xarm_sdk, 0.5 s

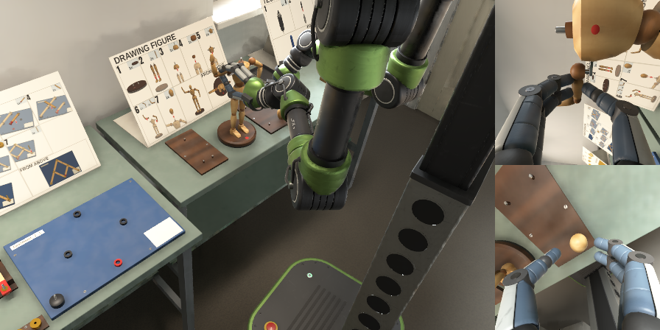R 463 -295 71, 0 0 -100, -65 -76 0, 48, tips 0 -33 145, 12 32 146, -12 32 147. L 535 -58 277, 99 -10 9, 10 9 -99, 10, tips 0 14 144, 12 -13 146, -12 -12 146. Base. Camera -132 820 990, 39 -60 -70, -81 -59 6
right.set_servo_cartesian([462.7, -295.3, 70.6, 179.7, -0.1, -40.4])
right.set_gripper_position(325)
right.move_thumb(0.0, -33.2, 145.3)
right.move_index(11.5, 32.0, 146.5)
right.move_middle(-11.5, 32.2, 146.6)
left.set_servo_cartesian([534.8, -57.7, 276.5, -84.8, 5.9, -95.0])
left.set_gripper_position(65)
left.move_thumb(0.0, 14.3, 144.0)
left.move_index(11.5, -12.9, 146.2)
left.move_middle(-11.5, -12.1, 146.4)
base.move(0.0, 0.0, 0.0)

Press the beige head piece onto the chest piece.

right.set_servo_cartesian([463.2, -296.3, 45.4, 179.7, -0.1, -40.4])
right.set_gripper_position(292)
right.move_thumb(0.0, -29.2, 145.3)
right.move_index(11.5, 28.0, 146.5)
right.move_middle(-11.5, 28.2, 146.6)
left.set_servo_cartesian([534.4, -57.3, 267.3, -85.0, 5.8, -95.0])
left.set_gripper_position(0)
left.move_thumb(0.0, 0.2, 138.0)
left.move_index(11.5, 0.4, 140.7)
left.move_middle(-11.5, 2.6, 139.7)
base.move(0.0, 0.1, 0.0)
